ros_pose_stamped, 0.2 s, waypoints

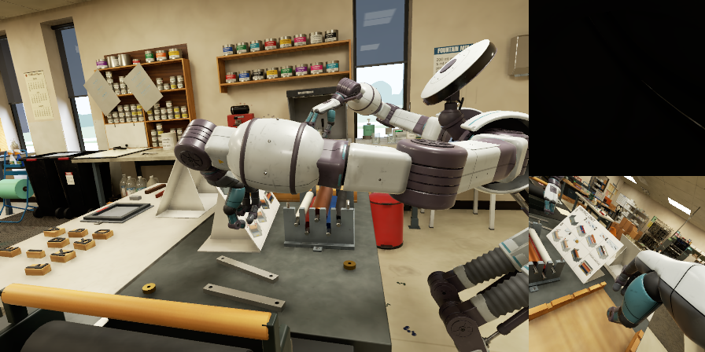R 648 -168 258, 21 14 -97, 81 53 25, 36, tips 21 30 153, 30 86 154, 6 86 154. L 764 529 108, 2 0 -100, 22 97 1, 4, tips 24 -40 133, 26 -75 135, 9 -54 93. Base. Camera 495 1222 401, 28 -93 -22, -96 -27 -8
right_pose: {position: {x: 0.6477, y: -0.1677, z: 0.2579}, orientation: {x: 0.472, y: 0.872, z: 0.110, w: 0.060}}
right_gripper: {position: 0.0355}
right_thumb: {thumb_x: 0.0213, thumb_y: 0.0301, thumb_z: 0.1529}
right_index: {index_x: 0.0300, index_y: 0.0858, index_z: 0.1542}
right_middle: {middle_x: 0.0058, middle_y: 0.0863, middle_z: 0.1541}
left_pose: {position: {x: 0.7644, y: 0.5294, z: 0.1082}, orientation: {x: 0.112, y: 0.994, z: 0.002, w: 0.009}}
left_gripper: {position: 0.0045}
left_thumb: {thumb_x: 0.0239, thumb_y: -0.0399, thumb_z: 0.1334}
left_index: {index_x: 0.0265, index_y: -0.0755, index_z: 0.1352}
left_middle: {middle_x: 0.0086, middle_y: -0.0541, middle_z: 0.0927}
base: {forward: 0.0000, left: 0.0000, turn_left: 0.000}

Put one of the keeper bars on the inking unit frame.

right_pose: {position: {x: 0.6471, y: -0.1679, z: 0.2583}, orientation: {x: 0.472, y: 0.872, z: 0.110, w: 0.060}}
right_gripper: {position: 0.0359}
right_thumb: {thumb_x: 0.0214, thumb_y: 0.0302, thumb_z: 0.1529}
left_pose: {position: {x: 0.7660, y: 0.5372, z: 0.0893}, orientation: {x: 0.164, y: 0.986, z: -0.005, w: 0.033}}
left_gripper: {position: 0.0174}
left_thumb: {thumb_x: 0.0239, thumb_y: -0.0311, thumb_z: 0.1341}
left_index: {index_x: 0.0255, index_y: -0.0848, index_z: 0.1355}
left_middle: {middle_x: 0.0085, middle_y: -0.0548, middle_z: 0.0927}
base: {forward: -0.0001, left: -0.0001, turn_left: 0.000}
